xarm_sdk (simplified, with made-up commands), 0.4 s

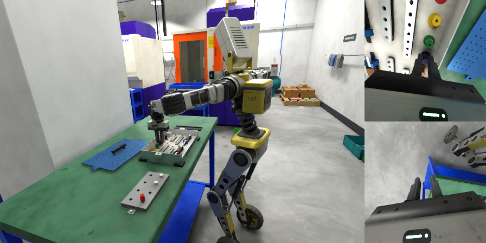R 300 -385 147, 0 0 -100, -68 73 0, 24. L 340 374 42, 0 0 -100, 95 32 0, 14. Base. Camera -376 1052 478, 60 -74 -32, -79 -61 -5
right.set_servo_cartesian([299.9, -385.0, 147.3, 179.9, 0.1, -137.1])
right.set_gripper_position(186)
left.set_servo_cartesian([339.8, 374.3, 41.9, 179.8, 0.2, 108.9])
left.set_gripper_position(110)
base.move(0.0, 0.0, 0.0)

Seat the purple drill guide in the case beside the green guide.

right.set_servo_cartesian([300.2, -384.8, 147.2, 179.9, 0.1, -137.1])
left.set_servo_cartesian([339.8, 374.4, 40.9, 179.9, 0.1, 108.9])
left.set_gripper_position(226)
